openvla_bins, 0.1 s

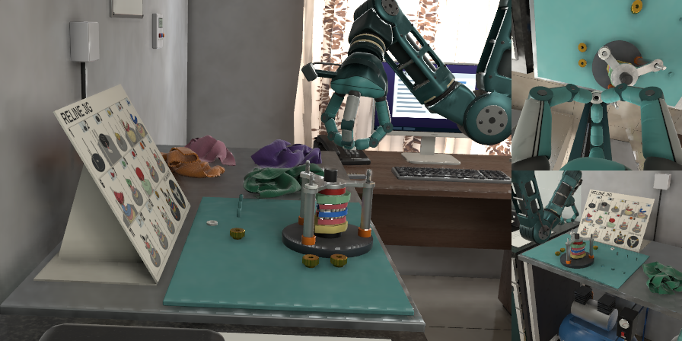R 160 -36 1077, -13 98 16, 32 -11 94, 16, tips 0 -17 136, 14 8 136, -13 8 136. Base. Camera 400, 3 -97 -23

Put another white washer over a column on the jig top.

135 125 136 131 145 129 2 128 128 128 128 128 128 128 128 128 128 128 128
